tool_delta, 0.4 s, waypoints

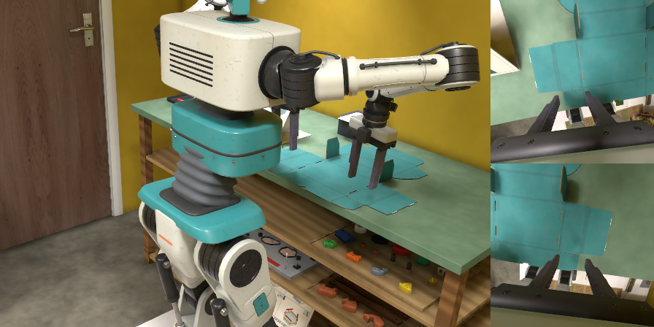R 350 643 1402, -4 100 6, 63 8 -77, 64. L 151 643 1646, 6 100 -6, 63 -8 -77, 64. Base. Camera 722, 2 40 92, 100 -4 0

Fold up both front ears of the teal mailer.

R476503526499499500500 L474495525501499500500 B500500500
